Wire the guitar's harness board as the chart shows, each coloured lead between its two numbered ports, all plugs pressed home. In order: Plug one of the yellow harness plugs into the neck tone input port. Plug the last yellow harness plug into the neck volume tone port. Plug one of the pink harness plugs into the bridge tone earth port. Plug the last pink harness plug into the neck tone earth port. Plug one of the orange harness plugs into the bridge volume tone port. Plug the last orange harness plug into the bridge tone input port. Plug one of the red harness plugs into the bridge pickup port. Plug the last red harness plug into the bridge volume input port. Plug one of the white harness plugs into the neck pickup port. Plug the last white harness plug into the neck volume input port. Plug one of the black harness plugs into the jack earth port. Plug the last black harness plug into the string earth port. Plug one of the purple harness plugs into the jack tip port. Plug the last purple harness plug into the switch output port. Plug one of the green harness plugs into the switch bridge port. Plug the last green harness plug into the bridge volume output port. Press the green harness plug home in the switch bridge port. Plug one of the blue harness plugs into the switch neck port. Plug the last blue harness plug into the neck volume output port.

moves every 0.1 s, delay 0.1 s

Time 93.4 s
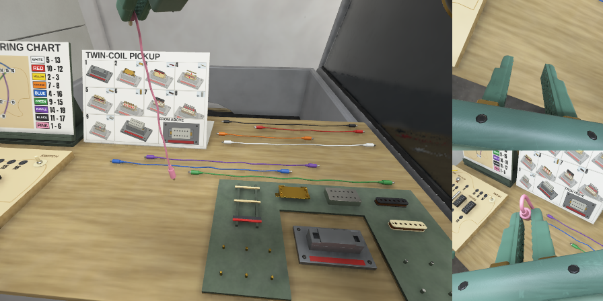C536 R472507333444550566576500564010e570497316 L415552304495582557600500509033e379522214 E470536

hold
hold
hold
hold
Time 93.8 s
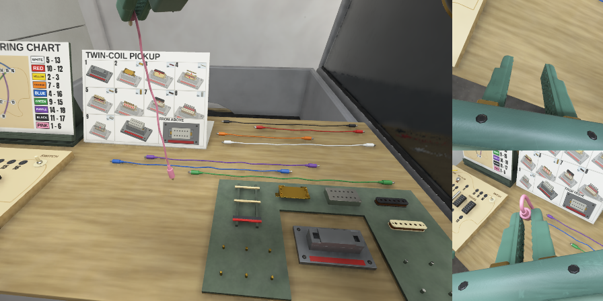C536 R472507333444550566576500564010e570497316 L415552304495582557600500509033e379522214 E470536

hold
hold
hold
hold
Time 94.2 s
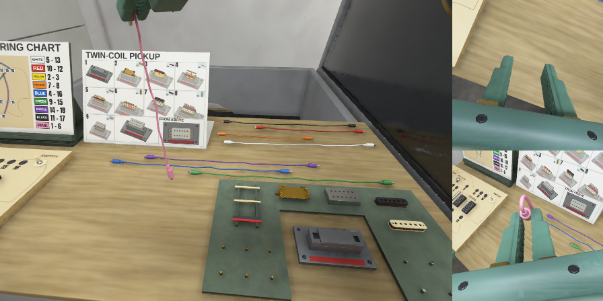C536 R472507333444550566576500564010e570497316 L415552304495582557600500509033e379522214 E470536

hold
L504501501
L508503502
L514506504500501500500
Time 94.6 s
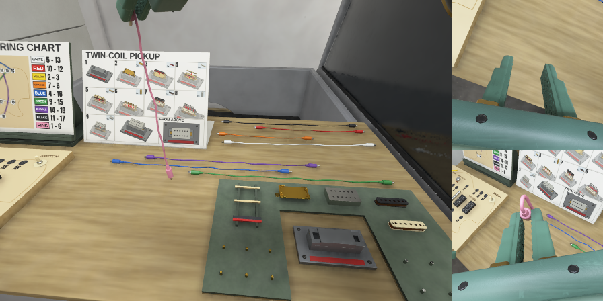C536 R472507333444550566576500564010e570497316 L416553305495582557600500509033e379522214 E470536

L520509506500501500505
L527512509500501500500
L532514511500502500500
L535516512
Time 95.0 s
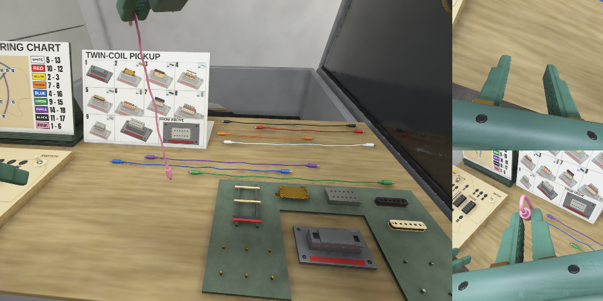C536 R472507333444550566577500564010e570497316 L425557308495582557600500508038e381522220 E470536

L536516512500502500500
L536516512
L535516511501502499500
L535516511
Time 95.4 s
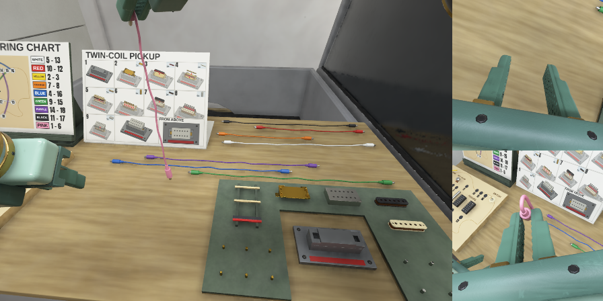C536 R472507333444550566577500564010e570497316 L440565314497582557600500505038e387522233 E470536

L535516512500502500504
L536516512500502500500
L536517512500502500500
L535516512500502500500
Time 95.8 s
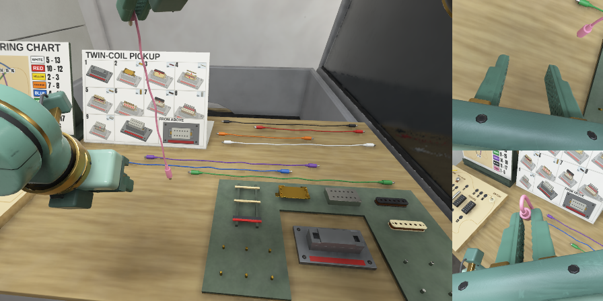C536 R472507333444550566577500564010e570497316 L456572319498582557600500503042e395523245 E470536

L533514511
L529512509501502499500
L523510508
L515507505
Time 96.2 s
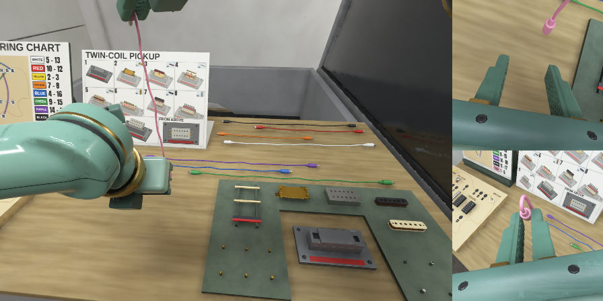C536 R472507333444550566577500564010e570497316 L469578324500582557600500500042e405526255 E470536

L510504503
L505501501
hold
hold
